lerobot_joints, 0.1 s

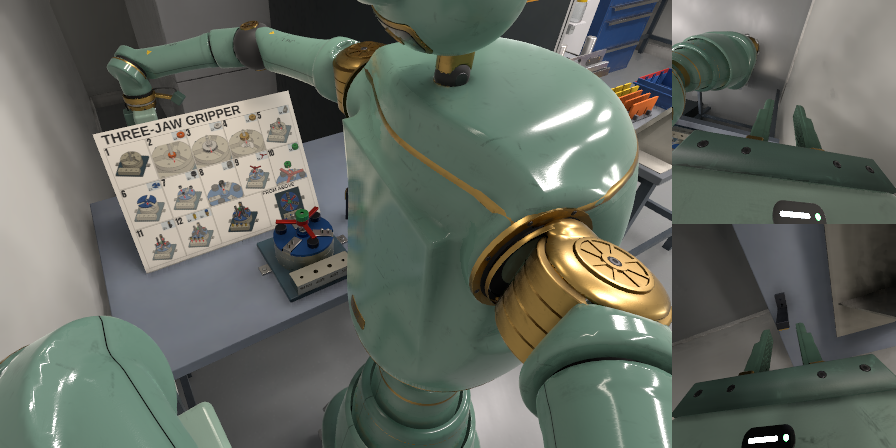R joints 88 69 -94 54 -114 95 131, 460 -624 118, 1 1 -100, -9 100 1, 34. L joints 109 59 -90 118 144 -121 28, 400 262 277, -1 0 -100, 96 28 -1, 28. Torso joints 369. Base. Camera 311 385 685, -23 -71 -67, -95 31 0
{"right_j1.pos": 87.7, "right_j2.pos": 68.9, "right_j3.pos": -94.0, "right_j4.pos": 53.9, "right_j5.pos": -113.6, "right_j6.pos": 94.6, "right_j7.pos": 131.0, "right_grip.pos": 30, "left_j1.pos": 109.2, "left_j2.pos": 59.2, "left_j3.pos": -89.6, "left_j4.pos": 118.3, "left_j5.pos": 143.9, "left_j6.pos": -120.7, "left_j7.pos": 27.5, "left_grip.pos": 26, "t1.pos": 368.8, "forward.pos": 0.0, "left.pos": 0.0, "turn_left.pos": 0.0}

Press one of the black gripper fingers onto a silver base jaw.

{"right_j1.pos": 87.8, "right_j2.pos": 68.7, "right_j3.pos": -94.0, "right_j4.pos": 53.6, "right_j5.pos": -113.6, "right_j6.pos": 94.6, "right_j7.pos": 130.9, "right_grip.pos": 30, "left_j1.pos": 109.2, "left_j2.pos": 59.2, "left_j3.pos": -89.6, "left_j4.pos": 118.3, "left_j5.pos": 143.9, "left_j6.pos": -120.7, "left_j7.pos": 27.5, "left_grip.pos": 26, "t1.pos": 368.8, "forward.pos": 0.0, "left.pos": -0.1, "turn_left.pos": 0.0}
